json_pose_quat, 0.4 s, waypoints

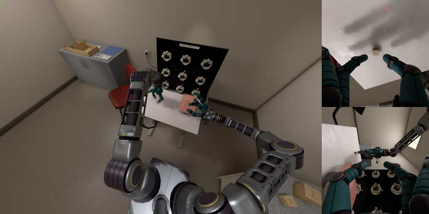R 738 -6 948, 7 100 0, 0 0 100, 60, tips 0 -46 232, 37 165 206, 0 43 234, -37 165 206. L 845 399 795, -1 0 -100, -44 -90 0, 54, tips 0 42 232, 37 -160 211, 0 -40 234, -37 -160 211. Camera 47 27 1804, 55 22 -80, 37 -93 0
{"right": {"position": [0.738, -0.006, 0.948], "rotation": [0.025, 0.026, 0.706, 0.708], "gripper": 0.060, "thumb": [0.000, -0.046, 0.232], "index": [0.037, 0.165, 0.206], "middle": [0.000, 0.043, 0.234], "ring": [-0.037, 0.165, 0.206]}, "left": {"position": [0.845, 0.399, 0.795], "rotation": [0.001, 0.974, -0.228, -0.004], "gripper": 0.054, "thumb": [0.000, 0.042, 0.232], "index": [0.037, -0.160, 0.211], "middle": [0.000, -0.040, 0.234], "ring": [-0.037, -0.160, 0.211]}}

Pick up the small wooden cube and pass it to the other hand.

{"right": {"thumb": [0.000, -0.045, 0.232], "index": [0.037, 0.164, 0.206], "middle": [0.000, 0.042, 0.234], "ring": [-0.037, 0.164, 0.206]}, "left": {"position": [0.846, 0.398, 0.756], "rotation": [0.001, 0.978, -0.207, -0.005], "gripper": 0.046, "thumb": [0.000, 0.038, 0.232], "index": [0.037, -0.164, 0.207], "middle": [0.000, -0.037, 0.234], "ring": [-0.037, -0.164, 0.207]}}
